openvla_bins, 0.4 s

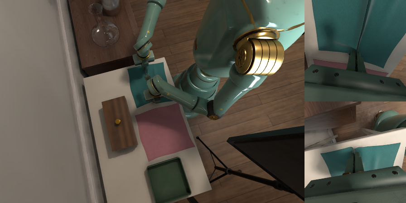R -49 -211 996, -2 28 96, 96 -27 10, 2. L 11 -13 938, -4 29 96, 96 -25 11, 3. Base. Camera 1738, 0 -28 -96

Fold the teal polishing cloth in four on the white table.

126 120 97 125 120 132 0 127 119 97 122 106 134 0 128 128 128
